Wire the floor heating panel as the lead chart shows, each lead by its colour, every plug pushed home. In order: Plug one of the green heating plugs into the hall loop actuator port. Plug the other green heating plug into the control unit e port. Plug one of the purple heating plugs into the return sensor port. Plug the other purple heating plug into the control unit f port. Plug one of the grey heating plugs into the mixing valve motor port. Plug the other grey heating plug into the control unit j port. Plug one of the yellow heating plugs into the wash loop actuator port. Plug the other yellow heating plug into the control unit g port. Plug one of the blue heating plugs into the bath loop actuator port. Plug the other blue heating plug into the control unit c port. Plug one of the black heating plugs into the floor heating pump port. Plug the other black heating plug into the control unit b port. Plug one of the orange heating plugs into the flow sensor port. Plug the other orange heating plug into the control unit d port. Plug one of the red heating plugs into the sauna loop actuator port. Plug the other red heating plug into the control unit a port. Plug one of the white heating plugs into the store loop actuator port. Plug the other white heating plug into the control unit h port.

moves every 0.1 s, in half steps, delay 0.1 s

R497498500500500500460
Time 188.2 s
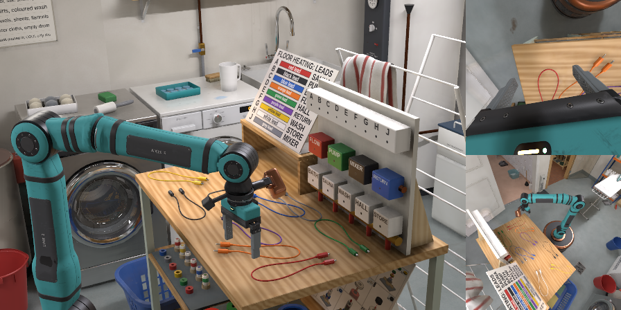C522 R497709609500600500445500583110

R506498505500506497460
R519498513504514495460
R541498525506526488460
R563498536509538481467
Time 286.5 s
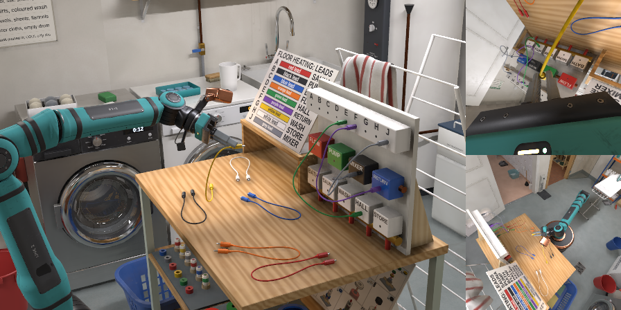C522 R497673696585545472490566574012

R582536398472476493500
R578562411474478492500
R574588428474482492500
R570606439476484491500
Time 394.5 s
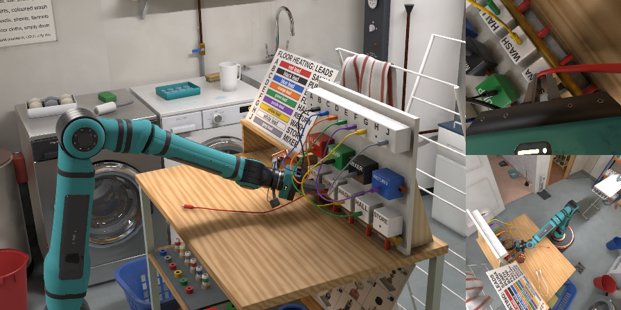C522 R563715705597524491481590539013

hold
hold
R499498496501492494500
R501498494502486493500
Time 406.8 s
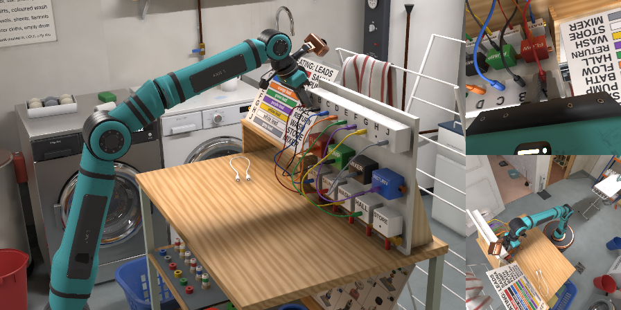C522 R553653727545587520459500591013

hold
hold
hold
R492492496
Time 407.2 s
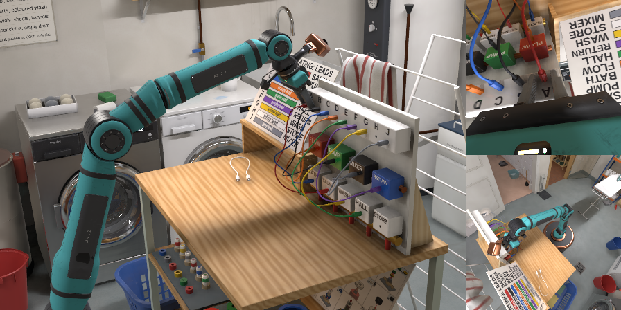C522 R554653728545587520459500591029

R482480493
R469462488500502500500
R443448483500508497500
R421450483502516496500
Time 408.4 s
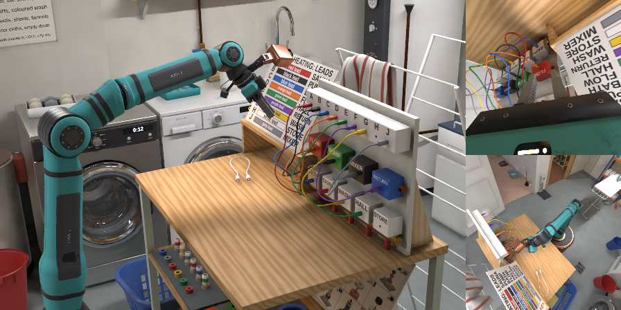C522 R523663734558581495509500600029

R434594558498560497500
R438594565499560498500
R444596566499560498500
R448600565498558501500
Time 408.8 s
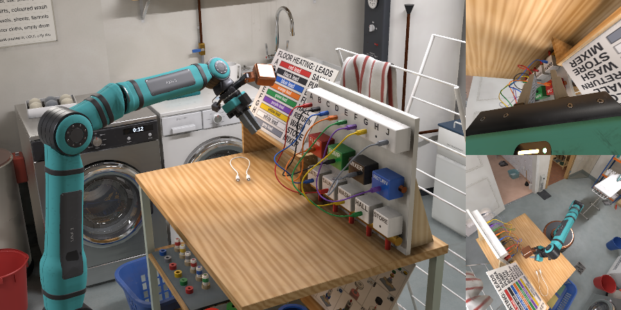C522 R513678743556579476540500592029

R453604564498558501500
R456606565500558503500
R462610570502558503500
R468610575504558505500
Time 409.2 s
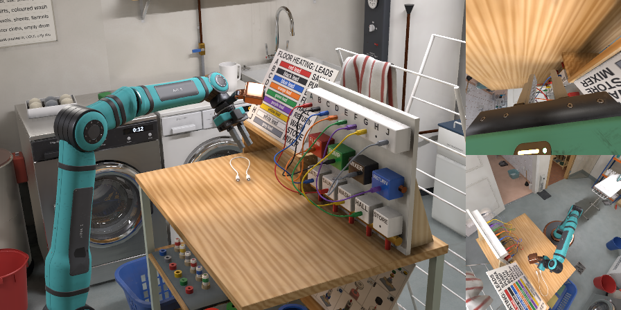C522 R504696755545579458569499573029

R472606577505556506500
R474596573505552506500
R479576560505540504500
R486554542505530504500
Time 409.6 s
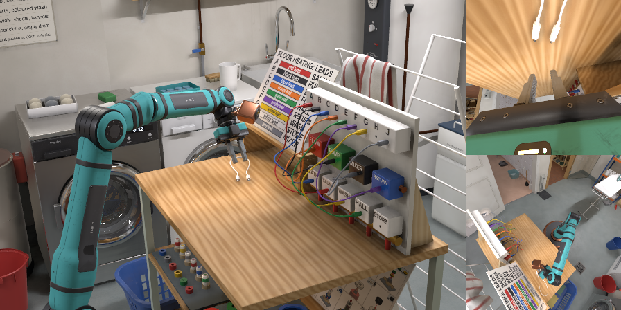C522 R498716769526580447591499542029

R495530524
hold
R498502501
hold
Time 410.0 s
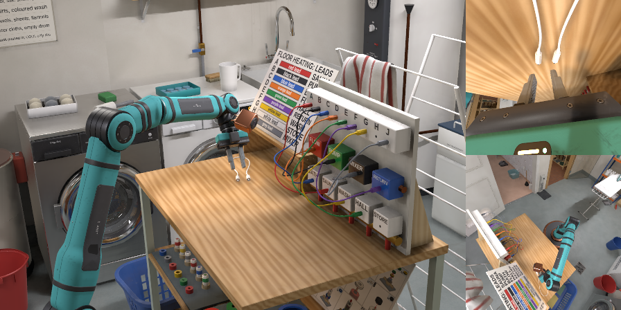C522 R497724775518582445595499530029

hold
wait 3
R501496494
hold
hold
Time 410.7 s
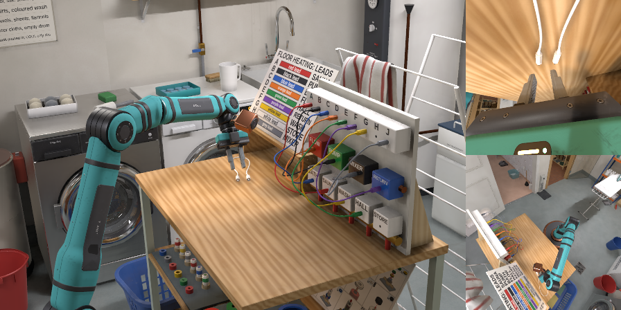C522 R497724775517582445595500530029

hold
hold
R499502498490500497500
R497508500481500494500
R496518501471500491500
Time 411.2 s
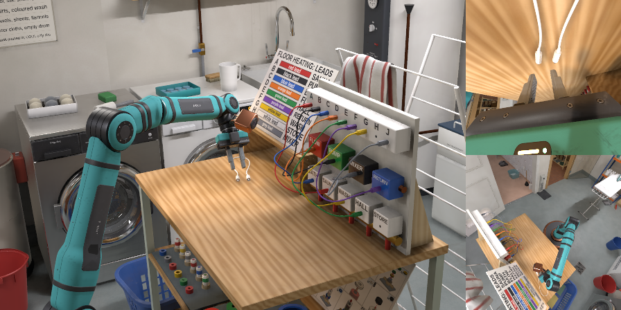C522 R497724775518580443595500530029

R494524502467500489500
R494528502466500488500
R494532502467498489500
R496536501477498492500
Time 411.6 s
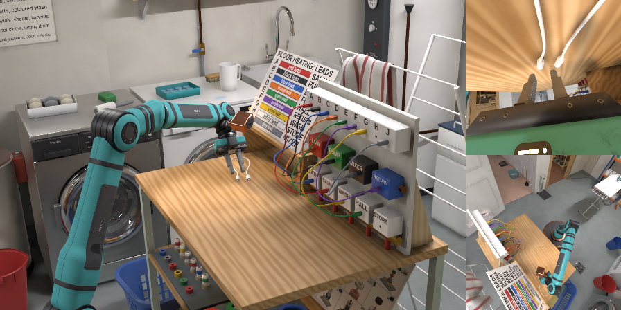C522 R496729776523567429595500530029

R497532500488500497500
R499522498
hold
R500502497500500500500
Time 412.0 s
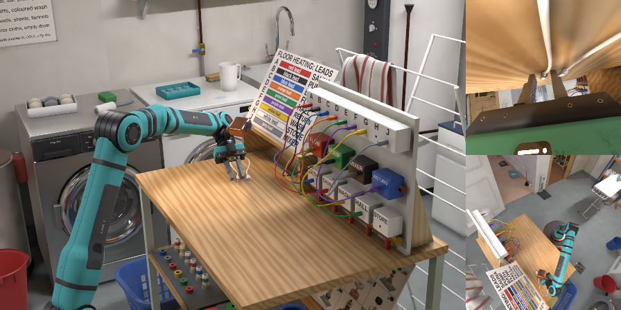C522 R496734776525560424595500531029

R500502497500500500471
hold
hold
hold
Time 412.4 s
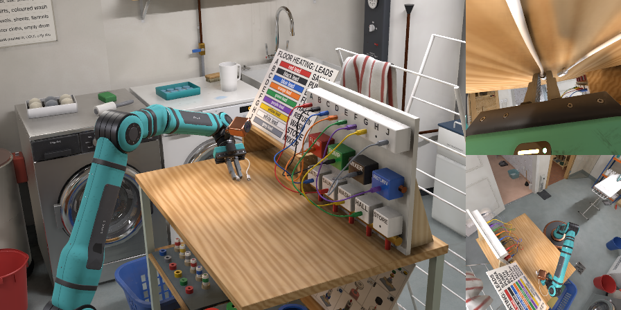C522 R496734776525559423595500531013

R500500497
R500486497
R500468497
R500442497
R501426494
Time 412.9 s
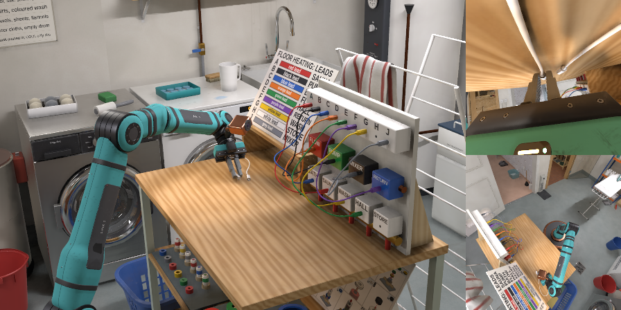C522 R496731776524560424595500531013

R500430497
R500444497
R499466498
hold
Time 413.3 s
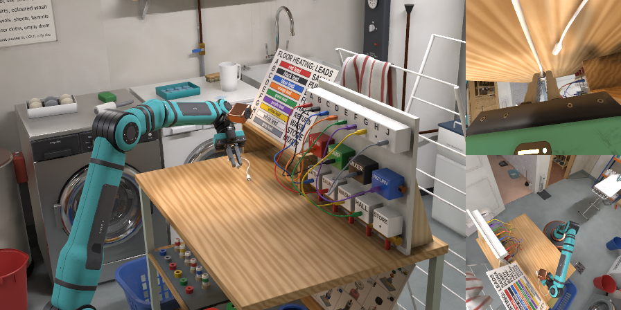C522 R496720776524560424595500531013

R500494497
hold
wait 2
R497486482506494498500
R495472466511486495500
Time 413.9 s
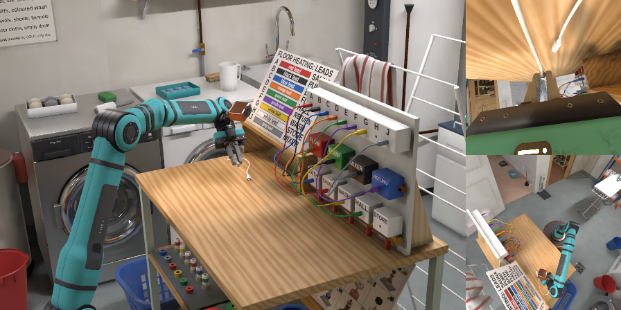C522 R496719776524560424595500531013

R490446438520474490500
R490428418528464487500
R488418399533458488500
R490416391535454490500
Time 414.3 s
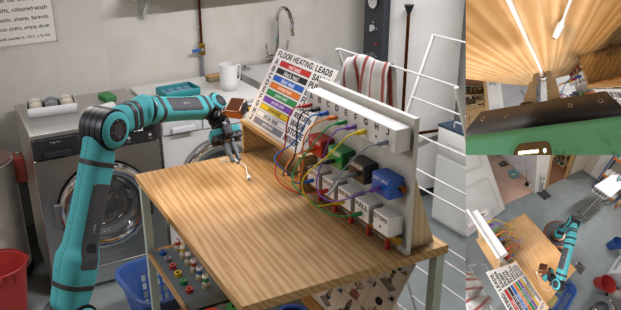C522 R495713768536565433590493542013

R491420385533454491500
R493424382531452492500
R495430372527452493500
R497432364525454494500
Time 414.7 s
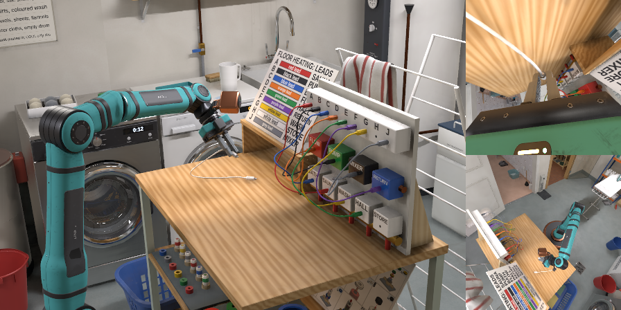C522 R493699749555573460575478562013

R497436361524456495500
R497442364522456496500
R501448366519458496500
R505454365516460495500
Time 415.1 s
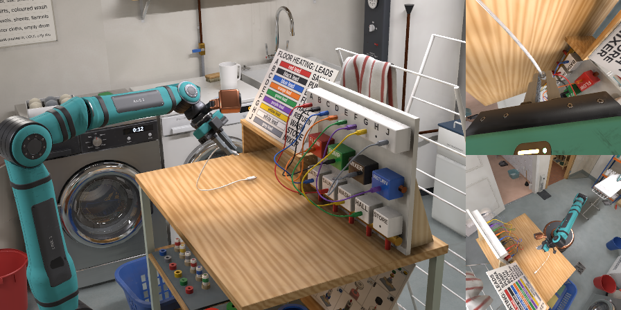C522 R493689726564576487556466576013

R509458367512464493500
R510462371511468495500
R511466376508472494500
R510472379505474494500
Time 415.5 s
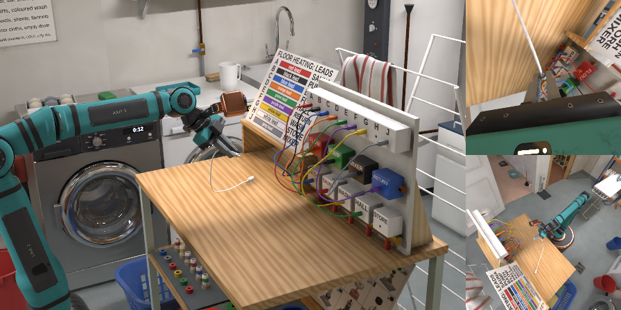C522 R494682703566575509536458583013

R510476381504476495500
R507478381504476495500
R507478381504476495500
R507480381502476493500
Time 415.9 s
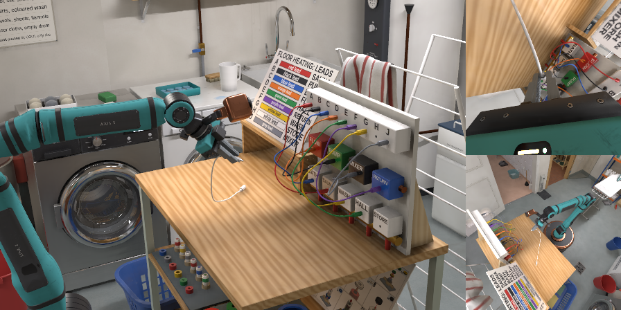C522 R496678685566573520524455586013

R510482381504478495500
R513484382504478495500
R510486379504478495500
R508484375504476495500
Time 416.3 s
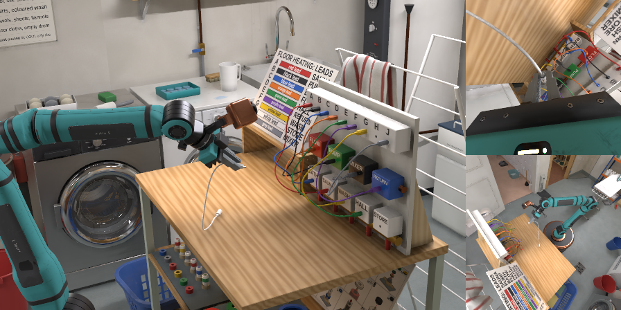C522 R497675665564570531510452587013

R506482369505474496500
R511478363505472496500
R519480357505472496500
R525486355508472497500
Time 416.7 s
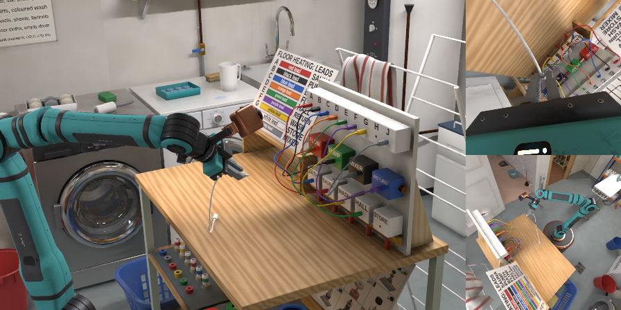C522 R499672640560567544493449586013

R534494356510470497500
R543506362513470498500
R560524379518472497500
R578550411520476497500
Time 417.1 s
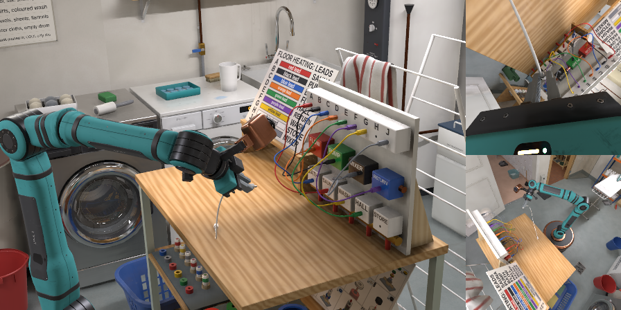C522 R504670615553563557478445581013

R594574449523484498500
R602590487523492498500
R603596522522500499500
R598596552519504499500
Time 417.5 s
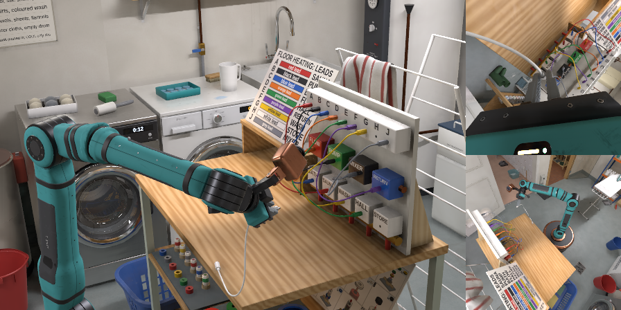C522 R517679603547555569469437571013

R594594567519508499500
R593594576517510500500
R592590574516512501500
R592578574513510501500
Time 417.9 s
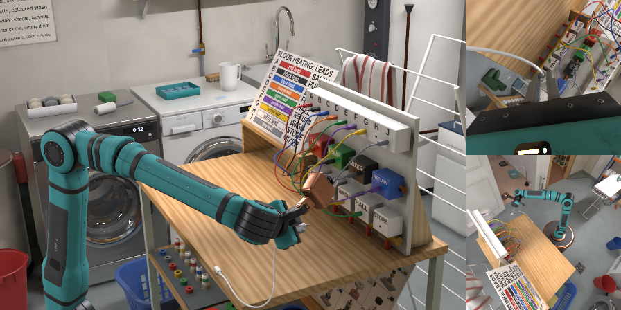C522 R537698613549545575470428563013

R590560568510510500500
R590546563507506500500
R587534555504504499500
R585522549
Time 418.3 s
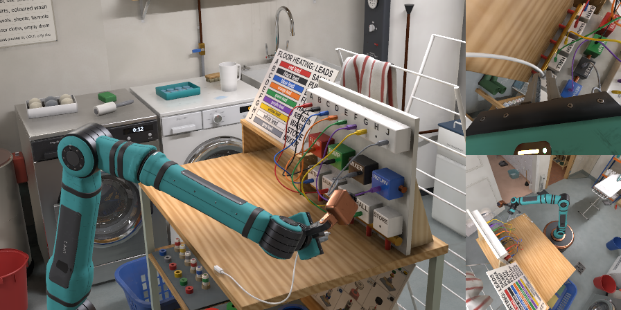C522 R551710623553540575473424560013

R581512543502502499500
R580504538
R581504533
R584504533
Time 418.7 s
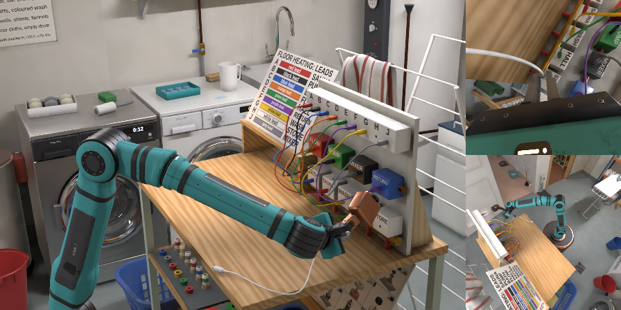C522 R566714631553539575474423559013

R578504532
R568504532
R548500525
R526498516
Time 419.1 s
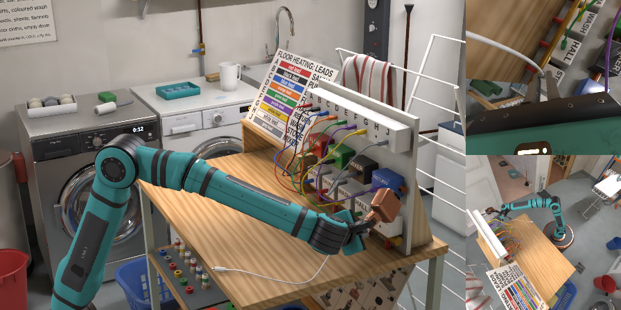C522 R581715637553539575474423559013

hold
R500496500
hold
hold
hold
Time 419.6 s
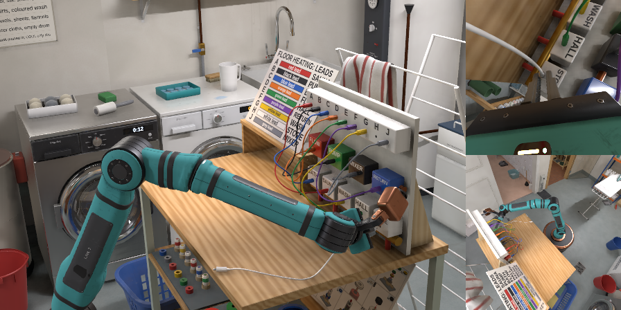C522 R586716639554539575474423559013

hold
R494496502
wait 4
R500496507
R504496512
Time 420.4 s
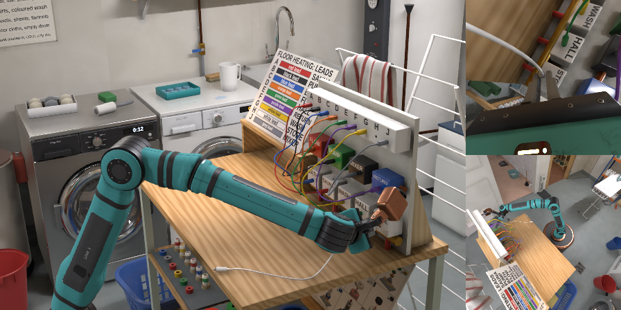C522 R586716639554539575474423559013

R509496516
R513496515
R515496511
R517496510
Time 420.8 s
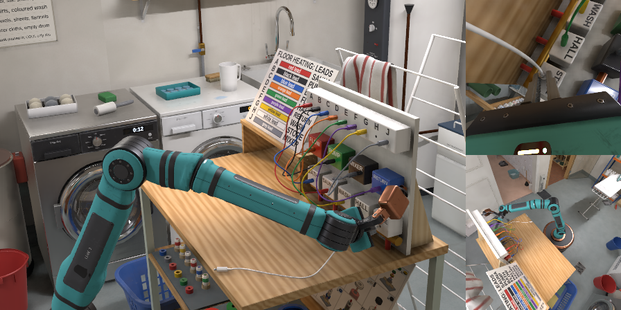C522 R587716641554539575474423559013

R517496510
R519496513
R515496511500502497500
hold
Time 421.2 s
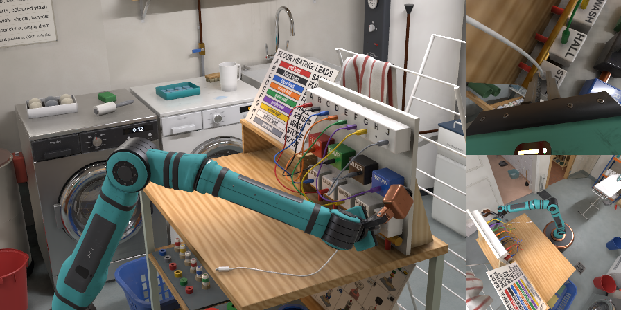C522 R590716642553540575474423559012

hold
hold
R504496505
R501496504502502499516
R499496506
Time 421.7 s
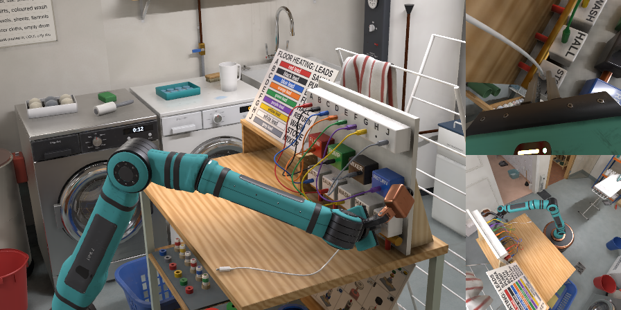C522 R590716642553540575474424559012

hold
R496496501500502497500
R492492496
R481490484
